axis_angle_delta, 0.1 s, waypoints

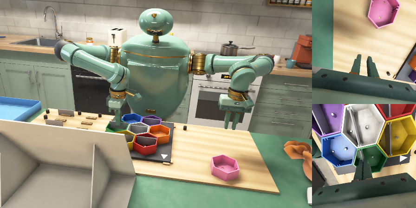R 502 -90 65, -1 0 -100, 100 2 -1, 2. L 513 358 116, 0 0 -100, 1 -100 0, 18. Base. Camera 1271 144 531, -90 -9 -42, -13 99 6

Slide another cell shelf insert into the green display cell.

right position: 0.0 0.0 -0.9; rotation: 0.41 -0.88 -0.22 0.1; gripper: 0.0
left position: 0.0 -0.1 0.1; rotation: -0.38 0.45 -0.81 0.7
base: 0.0 0.0 0.0
